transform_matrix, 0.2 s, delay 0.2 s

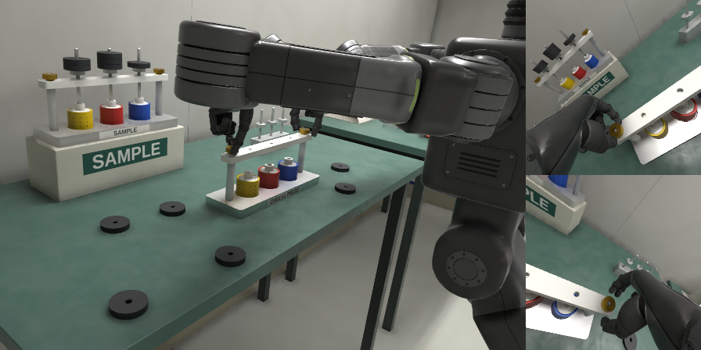R 466 -133 996, 1 -1 -100, 98 -20 1, 46, tips 15 16 124, 23 77 125, 7 77 125, -10 40 66, -21 39 59. L 467 162 1001, 0 0 -100, -100 2 0, 5, tips 2 -32 124, 26 -60 126, 7 -45 69, -10 -42 61, -21 -41 55. Base. Camera -119 847 1272, 55 -76 -35, -79 -61 9
right matrix: 0.200 0.980 0.008 0.466 0.980 -0.200 -0.007 -0.133 -0.005 0.009 -1.000 0.996; gripper: 0.046; thumb: 0.015 0.016 0.124; index: 0.023 0.077 0.125; middle: 0.007 0.077 0.125; ring: -0.010 0.040 0.066; little: -0.021 0.039 0.059
left matrix: -0.023 -1.000 -0.003 0.467 -1.000 0.023 -0.003 0.162 0.004 0.003 -1.000 1.001; gripper: 0.005; thumb: 0.002 -0.032 0.124; index: 0.026 -0.060 0.126; middle: 0.007 -0.045 0.069; ring: -0.010 -0.042 0.061; little: -0.021 -0.041 0.055
base: 0.000 0.000 0.000

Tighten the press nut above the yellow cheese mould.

right matrix: 0.200 0.980 0.009 0.467 0.980 -0.200 -0.007 -0.132 -0.005 0.011 -1.000 0.996; index: 0.023 0.077 0.126; middle: 0.006 0.077 0.125; little: -0.021 0.040 0.059
left matrix: -0.024 -1.000 -0.003 0.467 -1.000 0.024 -0.003 0.162 0.003 0.003 -1.000 1.000; gripper: 0.006; thumb: -0.003 -0.032 0.124; index: 0.032 -0.061 0.126
